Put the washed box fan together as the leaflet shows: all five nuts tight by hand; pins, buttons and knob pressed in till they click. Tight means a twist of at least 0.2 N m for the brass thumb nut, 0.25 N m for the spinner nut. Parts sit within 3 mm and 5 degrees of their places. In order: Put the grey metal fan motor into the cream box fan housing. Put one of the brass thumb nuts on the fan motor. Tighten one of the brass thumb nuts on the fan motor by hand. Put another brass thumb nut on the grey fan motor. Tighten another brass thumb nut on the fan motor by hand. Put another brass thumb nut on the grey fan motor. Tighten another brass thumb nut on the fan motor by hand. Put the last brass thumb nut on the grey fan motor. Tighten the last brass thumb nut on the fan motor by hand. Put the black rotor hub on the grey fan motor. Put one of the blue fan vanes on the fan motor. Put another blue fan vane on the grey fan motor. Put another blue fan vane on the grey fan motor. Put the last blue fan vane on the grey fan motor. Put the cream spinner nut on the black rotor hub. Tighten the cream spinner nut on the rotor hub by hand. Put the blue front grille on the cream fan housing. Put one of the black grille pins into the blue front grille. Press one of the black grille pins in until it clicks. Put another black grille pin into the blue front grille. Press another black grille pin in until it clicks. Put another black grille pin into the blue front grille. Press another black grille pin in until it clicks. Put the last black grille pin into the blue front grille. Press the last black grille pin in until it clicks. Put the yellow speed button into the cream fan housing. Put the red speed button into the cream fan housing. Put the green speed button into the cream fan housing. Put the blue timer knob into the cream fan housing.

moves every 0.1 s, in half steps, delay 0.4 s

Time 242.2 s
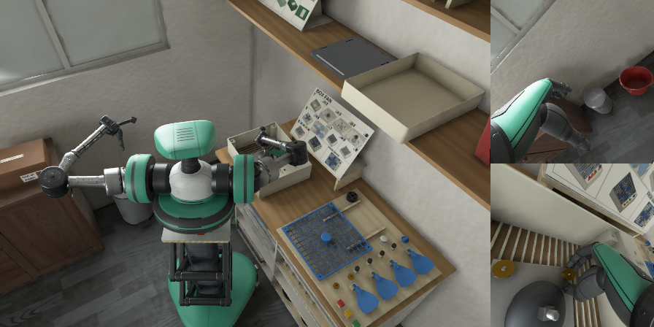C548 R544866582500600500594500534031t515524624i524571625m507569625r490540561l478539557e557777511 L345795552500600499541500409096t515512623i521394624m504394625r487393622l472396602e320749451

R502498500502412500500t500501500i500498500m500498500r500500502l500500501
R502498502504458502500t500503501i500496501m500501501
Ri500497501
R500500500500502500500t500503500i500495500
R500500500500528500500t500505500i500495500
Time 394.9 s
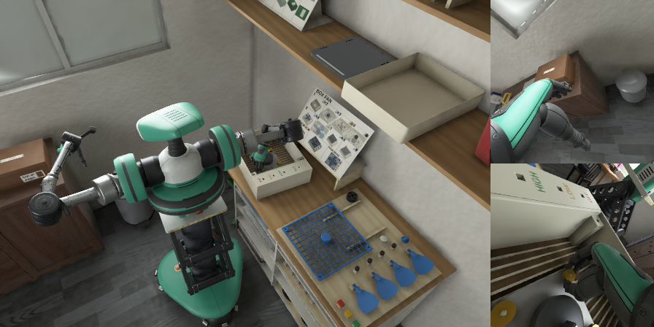C548 R520866568501600500426500433017t514529624i524562625m506562624r490540561l479540555e550762531 L303795522500600499576500435096t515512623i521394624m504394625r487393622l472396602e324749421

R499498494500614502500
R499498494500586502500t503514496i498493498m500493497r500500499
Rt500499500i500499500m500499500r500499502l500499501
R500498496502484500500i500501500m500501500
R500498498502432500500t501499500i500501500r500500501
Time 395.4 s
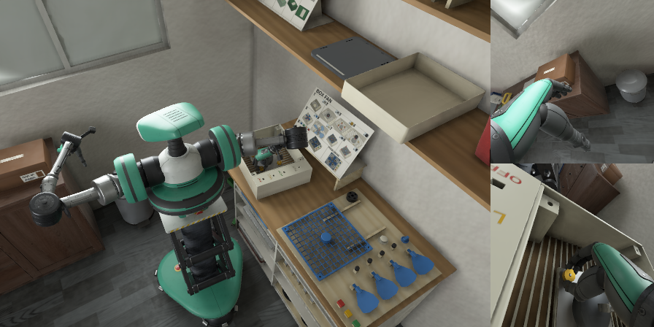C548 R521866568501600499402501520017t514530623i524562625m506562624r490541558l478541552e552756512 L303795522500600499576500435096t515512623i521394624m504394625r487393622l472396602e324750421

R500500498500398500500t501499500i500502500m500501500
R500500500500388500500t500498500i500502500m500502500
R500500500500388498500t500496500i500503500m500503499
R500500502500388498500m500502499
R498500502500388498500t500498500i500502500m500503500r500500502l500500502
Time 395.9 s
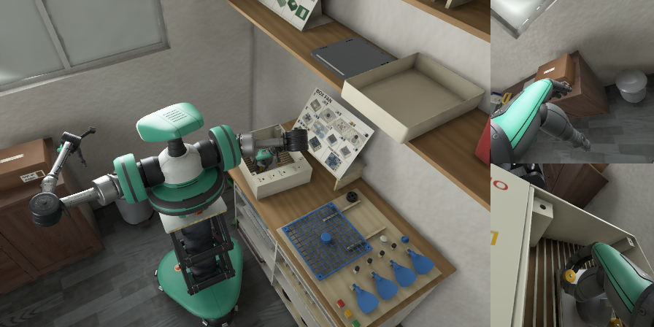C548 R521866568500600500400500494023t514527624i524565625m506565625r490540559l478540553e552758516 L303795522500600499576500435096t515512623i521394624m504394625r487393622l472396602e324750421

R498500502500388498500i500502500r500500504
R498500500500388498500t501501500i499500500m500501500r500500506l501499506
R498500500500390498500t501508499i499496499m500497499r500500504l501499504
R498500500500414498500t501504501i500496501m500496501r500500503l500500503
R498500502500458498500t500499501i500497501m500497501l500500501
